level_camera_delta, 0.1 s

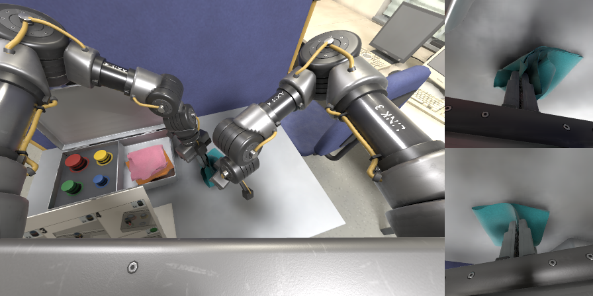R -5 552 254, -22 93 29, -64 9 -76, 3. L -71 548 300, 24 96 -18, 65 -2 76, 2. Base. Head 0 56. Camera 601, 0 83 56, 100 0 0

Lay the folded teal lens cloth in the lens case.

R497504497500500500501 L497500497498500500498 B500500500
